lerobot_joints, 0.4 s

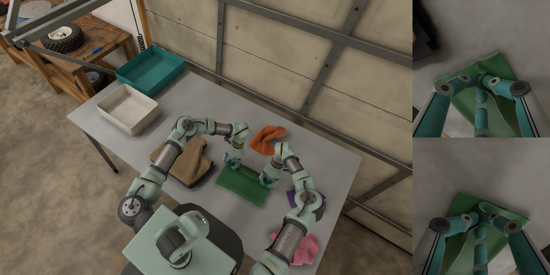R joints 91 9 -114 57 -96 100 7, 554 -81 852, -28 -2 -96, -96 -8 28, 5, tips 0 -13 146, 7 2 147, -11 4 148. L joints 94 17 -117 67 -91 93 20, 537 122 850, -27 -3 -96, 96 8 -28, 7, tips 0 11 147, 10 -7 147, -11 -6 146. Torso joints 348. Base. Camera 1 -114 1959, 45 33 -83, 59 -81 0
{"right_j1.pos": 90.9, "right_j2.pos": 8.8, "right_j3.pos": -113.6, "right_j4.pos": 56.6, "right_j5.pos": -96.2, "right_j6.pos": 100.1, "right_j7.pos": 7.4, "right_grip.pos": 3, "right_thumb_x.pos": 0.0, "right_thumb_y.pos": -12.6, "right_thumb_z.pos": 146.0, "right_index_x.pos": 6.9, "right_index_y.pos": 2.2, "right_index_z.pos": 147.5, "right_middle_x.pos": -10.6, "right_middle_y.pos": 4.0, "right_middle_z.pos": 147.8, "left_j1.pos": 93.5, "left_j2.pos": 17.0, "left_j3.pos": -116.9, "left_j4.pos": 67.5, "left_j5.pos": -91.1, "left_j6.pos": 92.7, "left_j7.pos": 20.2, "left_grip.pos": 5, "left_thumb_x.pos": 0.0, "left_thumb_y.pos": 11.0, "left_thumb_z.pos": 146.6, "left_index_x.pos": 9.7, "left_index_y.pos": -7.1, "left_index_z.pos": 147.4, "left_middle_x.pos": -10.7, "left_middle_y.pos": -5.6, "left_middle_z.pos": 146.3, "t1.pos": 347.5, "forward.pos": 0.0, "left.pos": 0.0, "turn_left.pos": 0.0}

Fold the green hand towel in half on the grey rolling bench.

{"right_j1.pos": 91.3, "right_j2.pos": 9.2, "right_j3.pos": -113.5, "right_j4.pos": 57.9, "right_j5.pos": -96.4, "right_j6.pos": 99.9, "right_j7.pos": 8.2, "right_grip.pos": 0, "right_thumb_x.pos": 0.0, "right_thumb_y.pos": -4.6, "right_thumb_z.pos": 142.1, "right_index_x.pos": -6.7, "right_index_y.pos": -4.0, "right_index_z.pos": 139.2, "right_middle_x.pos": 5.3, "right_middle_y.pos": -3.0, "right_middle_z.pos": 139.3, "left_j1.pos": 94.1, "left_j2.pos": 17.2, "left_j3.pos": -116.8, "left_j4.pos": 68.2, "left_j5.pos": -91.2, "left_j6.pos": 93.0, "left_j7.pos": 20.6, "left_grip.pos": 0, "left_thumb_x.pos": 0.0, "left_thumb_y.pos": 1.4, "left_thumb_z.pos": 141.9, "left_index_x.pos": -2.9, "left_index_y.pos": 2.0, "left_index_z.pos": 139.6, "left_middle_x.pos": 0.3, "left_middle_y.pos": 0.7, "left_middle_z.pos": 139.7, "t1.pos": 347.4, "forward.pos": 0.1, "left.pos": 0.0, "turn_left.pos": 0.0}
